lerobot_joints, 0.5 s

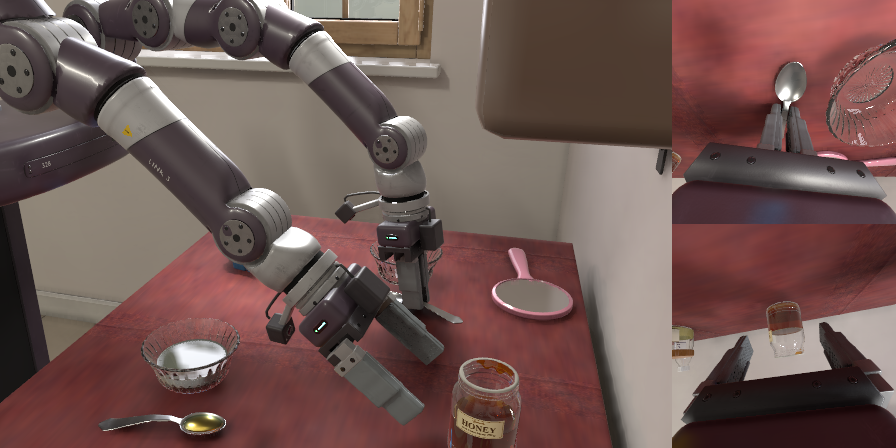R joints 4 38 89 3 -1 -2 1, 670 -235 76, 78 -6 -62, 7 100 -1, 94. L joints -16 80 -1 49 0 41 0, 632 31 21, 17 -4 -99, 27 96 0, 12. Torso joints 687. Camera 730 -759 448, -25 90 -37, 96 27 0
{"right_j1.pos": 4.3, "right_j2.pos": 37.9, "right_j3.pos": 88.7, "right_j4.pos": 3.3, "right_j5.pos": -1.5, "right_j6.pos": -1.9, "right_j7.pos": 0.8, "right_grip.pos": 100, "left_j1.pos": -15.5, "left_j2.pos": 79.8, "left_j3.pos": -0.6, "left_j4.pos": 49.3, "left_j5.pos": -0.4, "left_j6.pos": 41.5, "left_j7.pos": 0.3, "left_grip.pos": 13, "t1.pos": 686.9}

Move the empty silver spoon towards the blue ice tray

{"right_j1.pos": 4.3, "right_j2.pos": 37.8, "right_j3.pos": 88.8, "right_j4.pos": 3.3, "right_j5.pos": -1.5, "right_j6.pos": -1.9, "right_j7.pos": 0.9, "right_grip.pos": 100, "left_j1.pos": -15.6, "left_j2.pos": 78.4, "left_j3.pos": -0.4, "left_j4.pos": 50.3, "left_j5.pos": -0.5, "left_j6.pos": 41.9, "left_j7.pos": 0.9, "left_grip.pos": 0, "t1.pos": 686.9}
